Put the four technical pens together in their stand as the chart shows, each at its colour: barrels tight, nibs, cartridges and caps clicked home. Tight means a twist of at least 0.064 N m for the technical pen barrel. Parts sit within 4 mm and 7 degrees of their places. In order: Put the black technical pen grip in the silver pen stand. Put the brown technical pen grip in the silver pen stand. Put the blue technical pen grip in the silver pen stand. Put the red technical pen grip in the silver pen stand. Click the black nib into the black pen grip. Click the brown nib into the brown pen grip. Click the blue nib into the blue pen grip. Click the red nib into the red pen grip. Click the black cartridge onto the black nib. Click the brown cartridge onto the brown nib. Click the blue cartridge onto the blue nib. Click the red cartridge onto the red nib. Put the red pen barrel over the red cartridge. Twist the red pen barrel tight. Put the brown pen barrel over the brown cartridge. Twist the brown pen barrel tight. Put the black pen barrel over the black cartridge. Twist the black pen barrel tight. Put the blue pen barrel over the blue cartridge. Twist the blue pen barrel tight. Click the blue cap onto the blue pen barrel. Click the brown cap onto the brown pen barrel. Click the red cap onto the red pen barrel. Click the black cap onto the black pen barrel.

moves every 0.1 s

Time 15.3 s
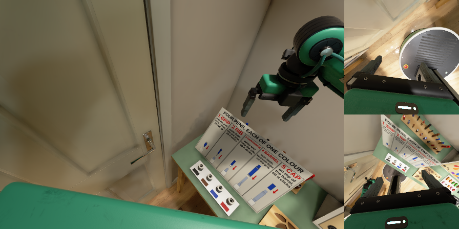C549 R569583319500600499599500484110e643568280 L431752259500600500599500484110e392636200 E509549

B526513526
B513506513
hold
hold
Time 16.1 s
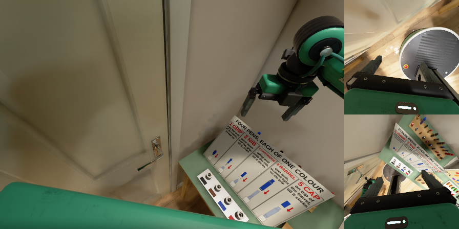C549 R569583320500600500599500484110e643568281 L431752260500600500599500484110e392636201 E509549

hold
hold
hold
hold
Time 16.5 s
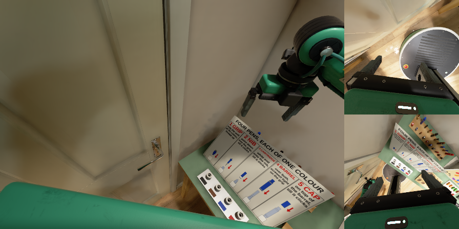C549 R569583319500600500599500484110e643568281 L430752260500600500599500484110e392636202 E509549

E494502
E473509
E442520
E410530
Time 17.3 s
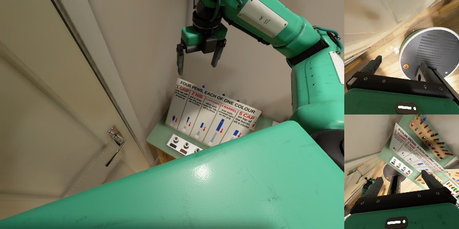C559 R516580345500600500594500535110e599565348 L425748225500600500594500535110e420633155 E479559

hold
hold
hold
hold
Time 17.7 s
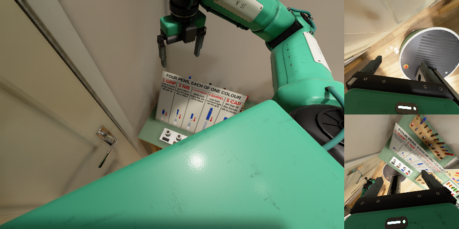C560 R506579346500600500590500543110e589565357 L425748219500600500590500543110e427632149 E474560

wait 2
R500498499 L500498499
R500492499e500493500 L500492499e500493500
R500483498e500484500 L500484499e500485501
R501477498e500479500 L500478500e500479501
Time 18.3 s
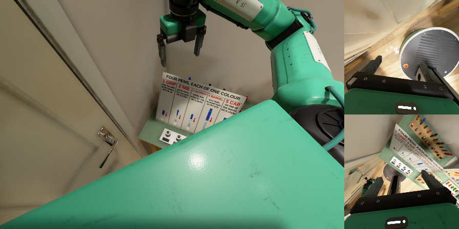C560 R506579346500600500590500543110e589564357 L425747219500600500590500543110e427632148 E474560

R501477498e500478500 L500477500e500478501
R500480499e500480500 L500481500e500480502
R500488499e500487500 L501488499e500487502
hold
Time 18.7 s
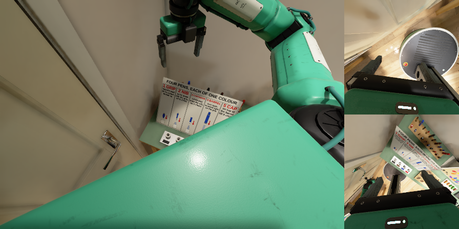C560 R506580346500600500590500543110e589565357 L425748219500600500590500543110e427632149 E474560

hold
hold
hold
hold
R500499499
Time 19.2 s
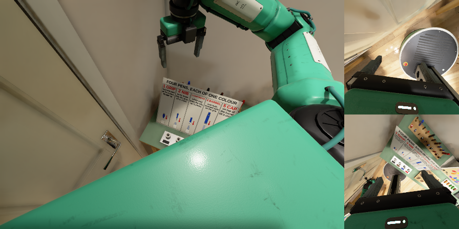C560 R506580346500600500590500543110e589565357 L426748219500600500590500543110e427632149 E474560

R501502503500502500500e504498499
R504508510499506500500e511495496
R508515518498510499500e519492493
R514522525498514499500e525488489
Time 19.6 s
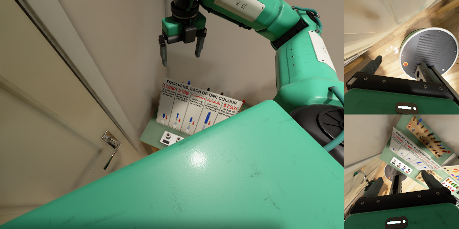C560 R507582349501600499593500538110e594563355 L426748219500600500590500543110e427632149 E474560

R520529533499517499500e532486486 L500500500e500501501
R529534539499520500500e535486482
R538538543500523500500e539488478
R547540543501524500500e539487475
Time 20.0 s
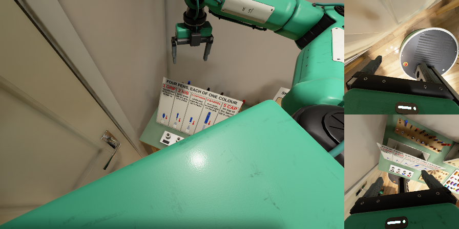C560 R519597367501600496600499508110e608557347 L425747219500600500590500543110e427632149 E474560

R555542541502523500500e538490473
R559542536502522500500e536493472
R559539529502520500500e532496473
R554533522503517500500e527497476
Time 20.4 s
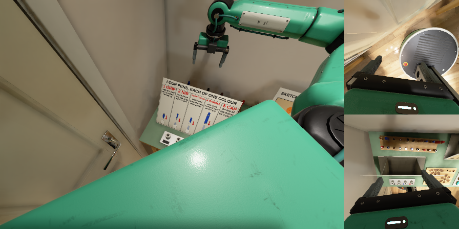C560 R543616382500600497597499476110e622555336 L425748219500600500590500543110e426632149 E474560

R545526514503514500500e521499480
R532518508502509500500e514500486
R517509503501505499500e507500494
Re501500498
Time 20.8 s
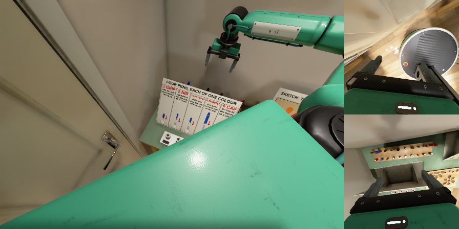C560 R557625387500600500592500462110e628554329 L425749219500600500590500543110e426632149 E474560

R499499499
hold
hold
hold
hold
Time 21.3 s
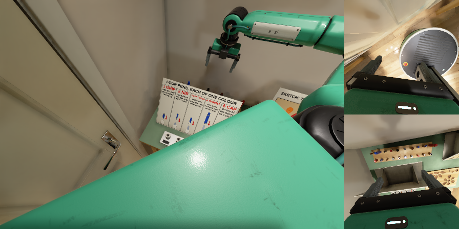C560 R557625387501600500592499462110e629554329 L425748219500600500590500543110e426632149 E474560

R499498497
R499497497
hold
hold
hold
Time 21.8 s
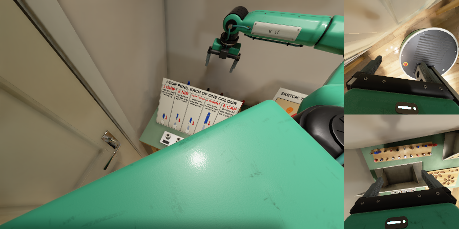C560 R557624387501600500592499462110e629554329 L425748219500600500590500543110e426632149 E474560

R501501498500503500460
R503504498500506500460
R505507497500510500460
R506509497500514500460
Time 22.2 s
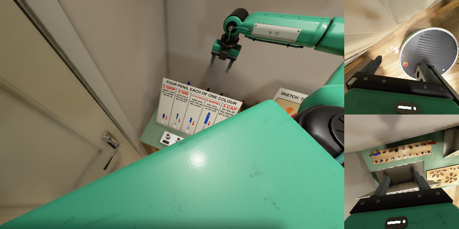C560 R559626386501600499589499454063e629555329 L425748219500600500590500543110e427632149 E474560

R507510497500516500478
R508511497501517500500
R508512496501518500500
R507512496500518500500
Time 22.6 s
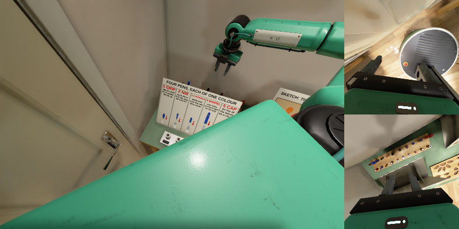C560 R562631386501600500575500434041e631556327 L425748219500600500590500543110e426632149 E474560

R507511497500518500500
R507511498500517500500
R507511498500517500500
R507512497500518500500
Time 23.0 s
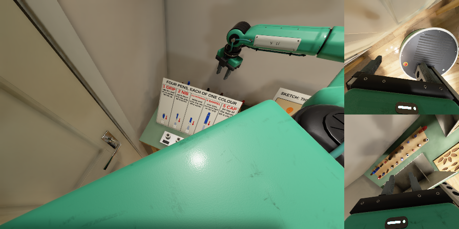C560 R565637385500600499556499417041e632557326 L425748219500600500590500543110e426632149 E474560

R508511498501518500500
R508512498501518500500
R508515497500517500500
R508519495500517500500
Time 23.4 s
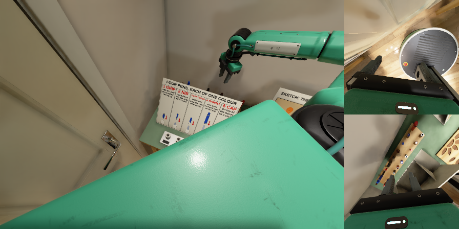C560 R568642385500600500535500406041e633558324 L425748219500600500590500543110e426632149 E474560

R508524493500517500500
R507528493501518500500
R507533492500518500500e498502504
R507536493500517500500
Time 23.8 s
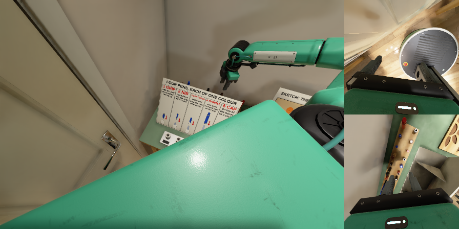C560 R572655382500600499506499400041e632559325 L425748220500600500590500543110e426632149 E474560

R507535493501516500500
R507533492500515500500
R505527493500512500500
R503521495501509500500
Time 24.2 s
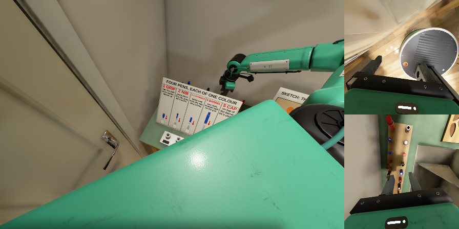C560 R575669380500600499485499401041e630561327 L425748219500600500590500543110e426632149 E474560

R502514497501506500500
R501508498500504500500
R500503498
hold
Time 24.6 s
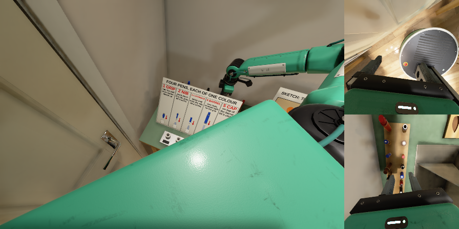C560 R576673379500600499478499402041e629563328 L425748219500600500590500543110e426632149 E474560

hold
hold
R499502499500497500492
R499507498500494500500
R498512498500490500500
